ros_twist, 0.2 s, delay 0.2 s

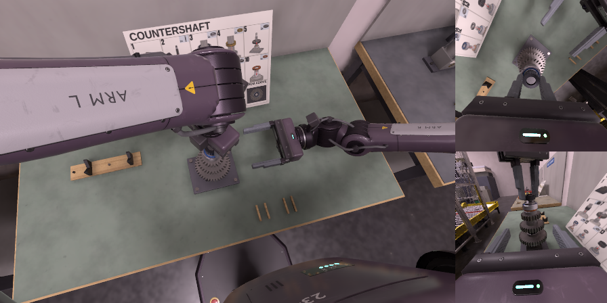R 412 -43 1016, 6 99 -8, 100 -6 0, 90. L 418 65 1077, 1 0 -100, -85 -53 -1, 34. Base. Camera 222 103 1577, 33 -13 -94, -26 -96 5

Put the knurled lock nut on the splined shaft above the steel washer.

right_twist: {linear: {x: 0.000, y: 0.000, z: 0.000}, angular: {x: 0.00, y: 0.00, z: 0.00}}
right_gripper: {position: 0.090}
left_twist: {linear: {x: 0.003, y: 0.000, z: 0.002}, angular: {x: 0.02, y: -0.03, z: -1.50}}
left_gripper: {position: 0.000}
cmd_vel: {linear: {x: 0.000, y: 0.000}, angular: {z: 0.00}}
